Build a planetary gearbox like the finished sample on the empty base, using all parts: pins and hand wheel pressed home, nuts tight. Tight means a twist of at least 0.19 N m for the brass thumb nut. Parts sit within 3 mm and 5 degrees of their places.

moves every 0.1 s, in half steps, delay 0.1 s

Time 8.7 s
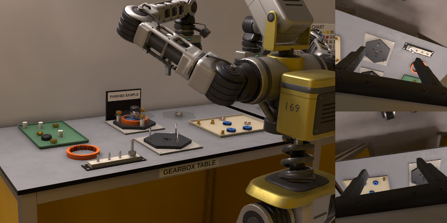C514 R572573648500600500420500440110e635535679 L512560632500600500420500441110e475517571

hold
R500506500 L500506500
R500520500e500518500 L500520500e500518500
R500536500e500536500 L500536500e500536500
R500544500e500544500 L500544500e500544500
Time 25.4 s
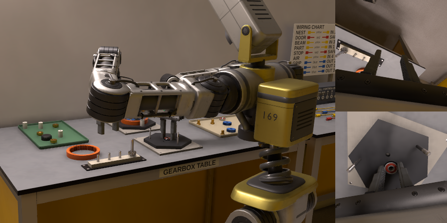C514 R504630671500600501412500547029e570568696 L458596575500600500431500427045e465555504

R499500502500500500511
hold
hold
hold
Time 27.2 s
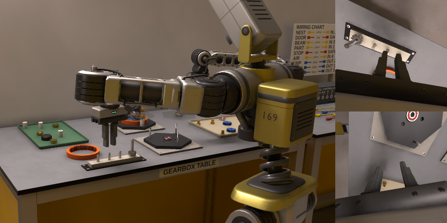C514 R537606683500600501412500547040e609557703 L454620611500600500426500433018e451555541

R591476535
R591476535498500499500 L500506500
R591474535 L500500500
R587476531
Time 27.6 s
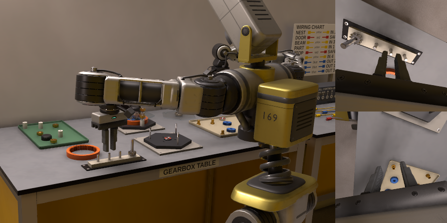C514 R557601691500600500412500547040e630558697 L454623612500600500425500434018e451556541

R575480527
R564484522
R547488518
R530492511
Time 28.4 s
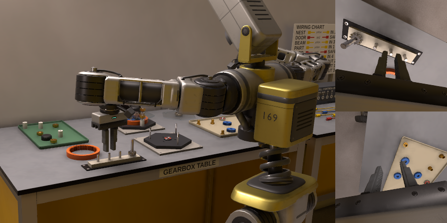C514 R575596698500600500412500547040e644559690 L454623612500600500425500434018e451556541

L500504500
L500510500
L500516500498500499500
L500520500
L500520500
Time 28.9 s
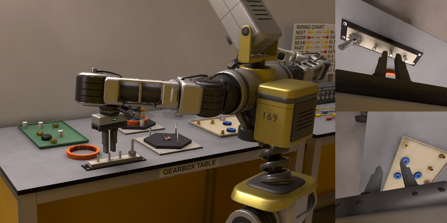C514 R575596698500600500412500547040e644559690 L454626613500600500425500434018e451557542

L500516500
L500508500
hold
hold
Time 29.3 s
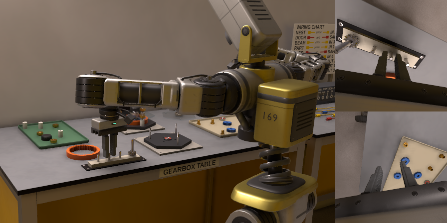C514 R575596698500600500412500547040e644559690 L454628613500600500425500434018e451558542

L500500500500500500482
hold
hold
hold
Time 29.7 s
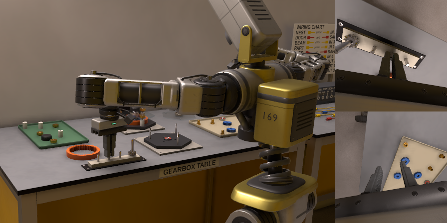C514 R575596698500600500412500547040e644559690 L454628613500600500425500434007e451558542

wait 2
L500492500
L500484500
L500474500
L500468500
L500462500
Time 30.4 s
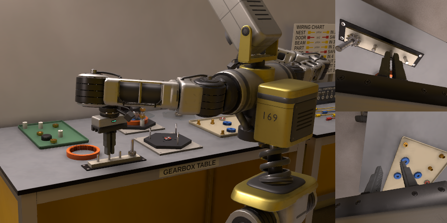C514 R575596698500600500412500547040e644559690 L454624613500600500425500434007e451557542

L501456503
L509446516
L521444536e501472537
L537464559e502476563
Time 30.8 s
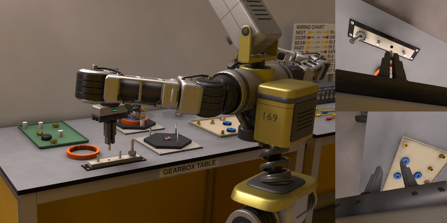C514 R575596698500600500412500547040e644558690 L456614615500600500425500434007e451552545

L552488576e504484579
L561504581
L568510580
L571514577
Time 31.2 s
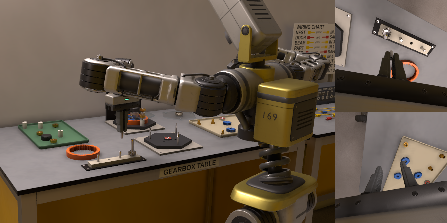C514 R575596698500600500412500547040e644558690 L467612631500600499425500434007e453551563

L572512575
L573512573e532498583
L573514571
L574518569
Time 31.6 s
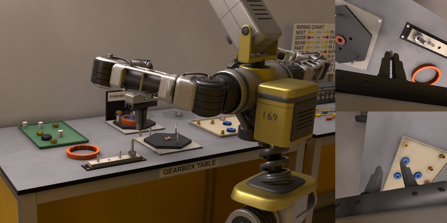C514 R575596698500600500412500547040e644558690 L480614645500600499425500434007e458551578

L572520568
L561522558
L549524545
L532526529
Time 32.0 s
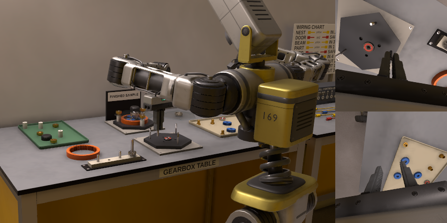C514 R575596698500600500412500547040e644559690 L497619661500600499425500434007e469555596

L518524515
L506516507
L502508501
L500502500
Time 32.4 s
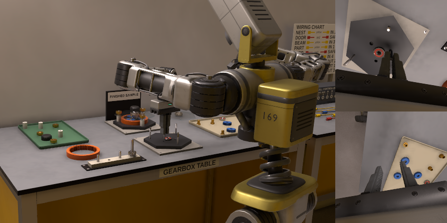C514 R575596698500600500412500547040e644559690 L500623664500600499425500434007e471558599

hold
hold
L499502502
hold
L501504503
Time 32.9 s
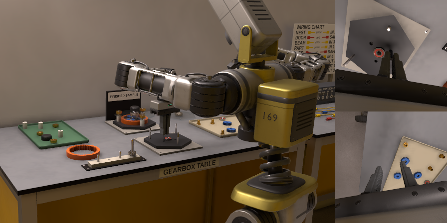C514 R575596698500600500412500547040e644559690 L500624664500600499425500434007e471558599

L499506502502504501500
L500508500500516500500
L500508500500524500500e500500500
L500504500500506500500e500498500
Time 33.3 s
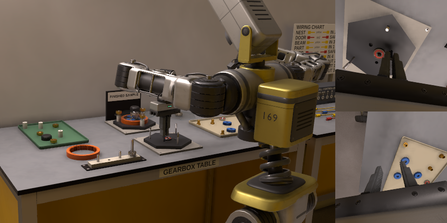C514 R575595698500600500412500547040e644558690 L500625664500600500419500441007e471558599

R500500500 L500502500500482500500e503496503
Re497508501 L500502500500480500500
hold
hold
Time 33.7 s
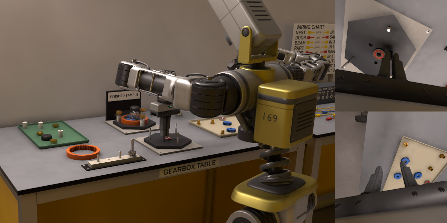C514 R575595698500600500412500547040e644558690 L500625664500600500425500434007e471557599

hold
L500506500
L500512500
L500518500
L500520500
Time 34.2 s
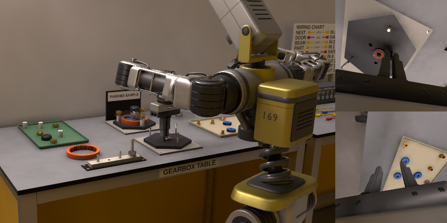C514 R575595698500600500412500547040e644558690 L500626664500600500425500434007e471558599

L500522500
L500524500
hold
L500516500
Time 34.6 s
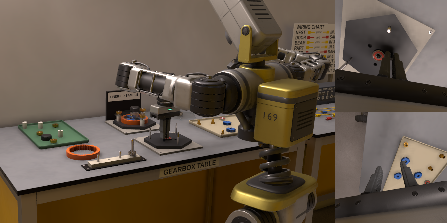C514 R575595698500600500412500547040e644558690 L500628664500600500425500434007e471559600

hold
hold
L500510500
L501506498
L501500498
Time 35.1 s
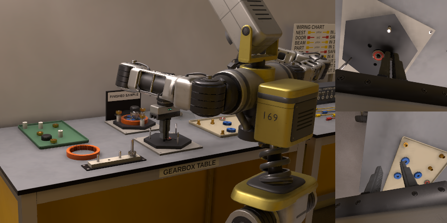C514 R575595698500600500412500547040e644558690 L500628664500600500425500434007e471559600

L500496500
L500494500
hold
hold
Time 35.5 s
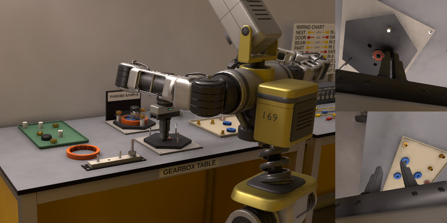C514 R575595698500600500412500547040e644558690 L500628664500600500425500434007e471559599

L500494500500500500511
hold
hold
hold
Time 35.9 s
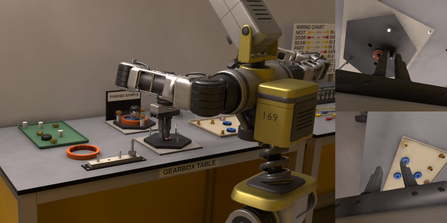C514 R575595698500600500412500547040e644558690 L500627664500600500425500434018e471558599

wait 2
L501492498
L501482498
L500472500
L499464497
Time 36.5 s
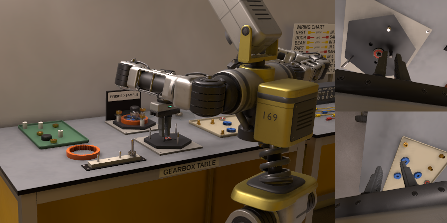C514 R575595698500600500412500547040e644558690 L500623664500600500425500434018e471557599

L485456483
L471450465
L455454444
L445464432
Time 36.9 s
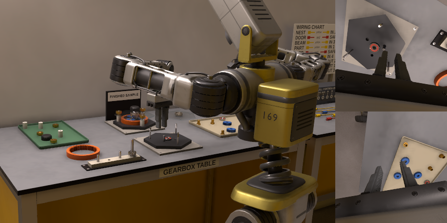C514 R575595698500600500412500547040e644558690 L496615659500600500425500434018e468553595

L439472425e454478420
L438476423
L438480423
L436484422
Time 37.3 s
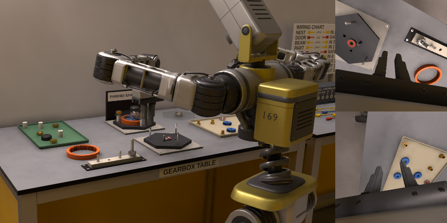C514 R575595698500600500412500547040e644558690 L481608640500600500425500434018e456548573

L436492422
L438504423
L443528431e487512422
L450548440499498502500e492518433
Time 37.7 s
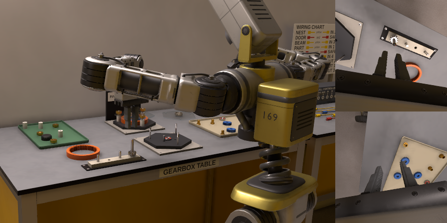C514 R575595698500600500412500547040e644558690 L468609624500600500425500434018e452550554

L466558459e495524457
L481560478e497524480
L491550490
L497532497
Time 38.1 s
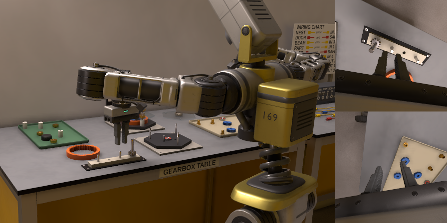C514 R575596698500600500412500547040e644558690 L463621618500600500425500433018e451555548

L500516500
hold
hold
hold
L500504500
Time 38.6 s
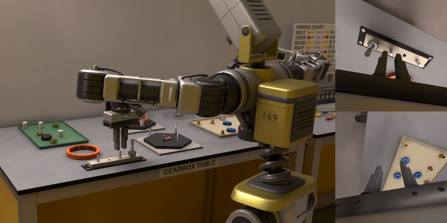C514 R575595698500600500412500547040e644558690 L463623618500600500425500433018e451556548

L500510500500502500500
L500516500
L500518500
L500518500
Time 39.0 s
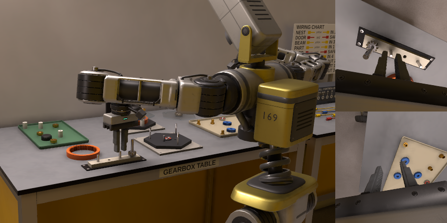C514 R575595698500600500412500547040e644558690 L463626618500600500425500434018e451557548

L500516500
L500510500
hold
hold
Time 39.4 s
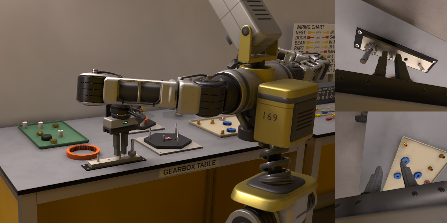C514 R575595698500600500412500547040e644558690 L463629618500600500425500434018e451558548

L500500500500500500482
hold
hold
hold
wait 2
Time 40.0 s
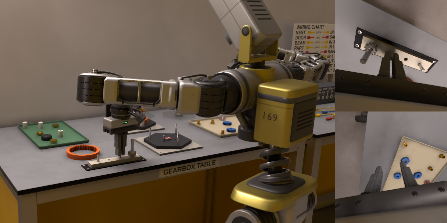C514 R575595698500600500412500547040e644558690 L463629618500600500425500434007e451558548

L500492500
L500482500
L500474500
L500468500
L500462500
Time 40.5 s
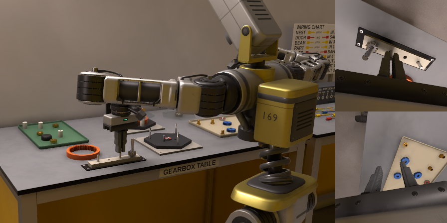C514 R575595698500600500412500547040e644558690 L463624618500600500425500434007e451556548

L500454500
L504440506
L511424515e504464512
L530426533e506462539
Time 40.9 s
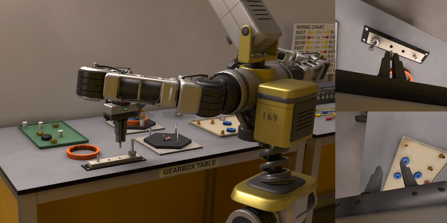C514 R575595698500600500412500547040e644558690 L463613619500600500425500434007e451551548

L548438553e509464559
L562464567e514474580
L568488573e518484586
L571506577501500498500
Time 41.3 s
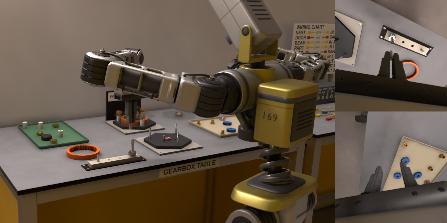C514 R575595698500600500412500547040e644558690 L474602631499600500425499434007e454545564

L571516577
L569522576
L570524574
L570524574e549506585
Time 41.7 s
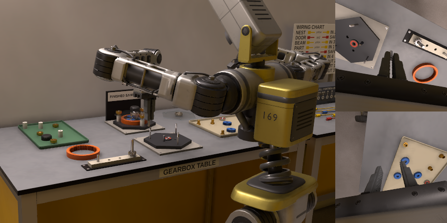C514 R575595698500600500412500547040e644558690 L489605647500600499425500434007e461547584

L570526574
L566532573
L562540569
L549546555
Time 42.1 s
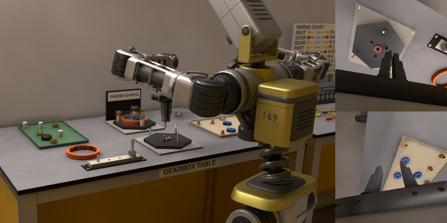C514 R575595698500600500412500547040e644558690 L504612663500600499425500434007e474551601

L538546540
L521540523
L509534510
L501522503
